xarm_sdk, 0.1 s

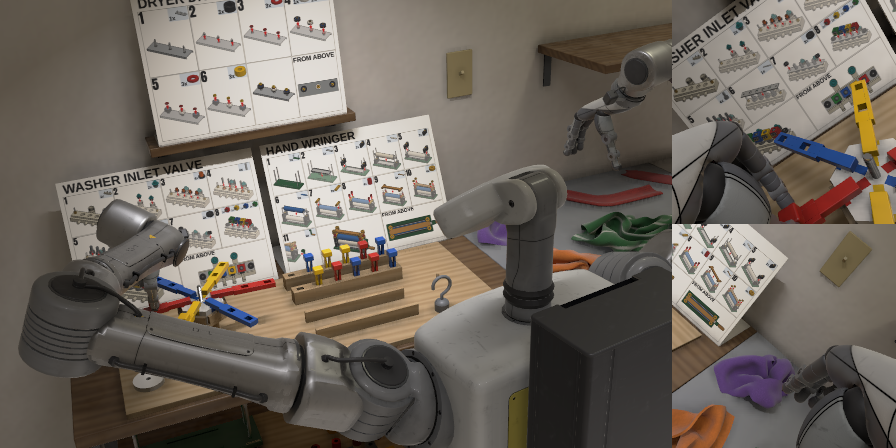R 460 -513 250, 0 0 -100, 100 0 0, 104, tips 9 -10 133, 25 112 135, 7 113 135, -11 113 131. L 643 386 126, 1 -4 -100, -99 12 -1, 4, tips 16 -36 134, 17 -63 135, 7 -49 68, -11 -46 60. Base. Camera -627 596 826, 82 -39 -42, -46 -89 -8
right.set_servo_cartesian([459.9, -512.6, 250.4, -179.9, 0.0, 90.0])
right.set_gripper_position(850)
right.move_thumb(8.8, -9.9, 133.1)
right.move_index(24.9, 112.3, 134.9)
right.move_middle(6.5, 112.7, 135.3)
right.move_ring(-11.4, 113.1, 131.3)
left.set_servo_cartesian([642.9, 386.2, 126.0, -179.3, -2.3, -96.9])
left.set_gripper_position(33)
left.move_thumb(16.1, -35.8, 134.0)
left.move_index(17.4, -63.3, 135.4)
left.move_middle(7.2, -48.7, 67.9)
left.move_ring(-10.8, -46.3, 60.2)
base.move(0.0, 0.0, 0.0)

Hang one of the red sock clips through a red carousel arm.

right.set_servo_cartesian([459.9, -512.8, 250.3, -179.8, 0.0, 90.0])
left.set_servo_cartesian([643.6, 386.6, 123.2, -179.2, -2.3, -96.9])
left.set_gripper_position(0)
left.move_thumb(17.1, -43.8, 132.0)
left.move_index(18.4, -55.3, 133.4)
left.move_middle(7.1, -48.8, 67.9)
base.move(0.2, -0.1, 0.0)
